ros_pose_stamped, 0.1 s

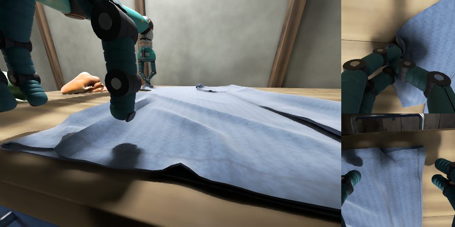R 222 168 862, -1 3 -100, -22 98 3, 96, tips 0 -59 146, 12 55 147, -12 53 146. L 675 404 861, 0 2 -100, 22 -97 -1, 0, tips 0 -4 140, 12 -4 146, -12 9 140. Base. Head 25 18. Camera 171 39 879, 86 40 -31, 42 -91 0
right_pose: {position: {x: 0.2221, y: 0.1683, z: 0.8621}, orientation: {x: 0.109, y: -0.994, z: -0.014, w: 0.002}}
right_gripper: {position: 0.0958}
right_thumb: {thumb_x: 0.0000, thumb_y: -0.0588, thumb_z: 0.1457}
right_index: {index_x: 0.0115, index_y: 0.0549, index_z: 0.1465}
right_middle: {middle_x: -0.0115, middle_y: 0.0534, middle_z: 0.1465}
left_pose: {position: {x: 0.6753, y: 0.4039, z: 0.8611}, orientation: {x: -0.994, y: -0.113, z: -0.001, w: 0.007}}
left_gripper: {position: 0.0000}
left_thumb: {thumb_x: 0.0000, thumb_y: -0.0040, thumb_z: 0.1405}
left_index: {index_x: 0.0115, index_y: -0.0039, index_z: 0.1464}
left_middle: {middle_x: -0.0115, middle_y: 0.0091, middle_z: 0.1398}
base: {forward: 0.0000, left: 0.0000, turn_left: 0.000}
head: {pan: 0.436, tilt: 0.313}

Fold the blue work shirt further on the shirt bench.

right_pose: {position: {x: 0.2211, y: 0.1736, z: 0.8597}, orientation: {x: 0.109, y: -0.994, z: -0.015, w: 0.001}}
right_gripper: {position: 0.0789}
right_thumb: {thumb_x: 0.0000, thumb_y: -0.0523, thumb_z: 0.1456}
right_index: {index_x: 0.0115, index_y: 0.0422, index_z: 0.1465}
right_middle: {middle_x: -0.0115, middle_y: 0.0407, middle_z: 0.1464}
left_pose: {position: {x: 0.6753, y: 0.4039, z: 0.8610}, orientation: {x: -0.994, y: -0.113, z: -0.001, w: 0.007}}
left_thumb: {thumb_x: 0.0000, thumb_y: -0.0226, thumb_z: 0.1271}
left_index: {index_x: 0.0115, index_y: 0.0203, index_z: 0.1321}
left_middle: {middle_x: -0.0115, middle_y: 0.0182, middle_z: 0.1341}
base: {forward: 0.0000, left: -0.0001, turn_left: 0.000}
head: {pan: 0.434, tilt: 0.313}
